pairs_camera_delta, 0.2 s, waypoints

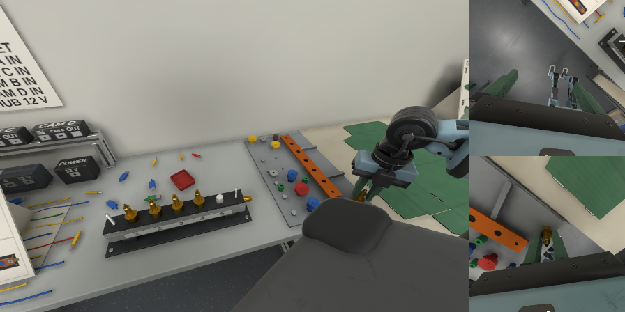R 349 103 493, 0 77 64, 91 27 -32, 22. L -399 153 50, 0 77 64, 77 -41 49, 110. Base. Head -40 40. Camera 441, 0 -77 -64

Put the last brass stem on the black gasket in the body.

R: position x=+0 y=+0 z=+0 grip=-15 | L: position x=+0 y=+0 z=+0 | base forward=+0 left=+0 turn_left=+0.0
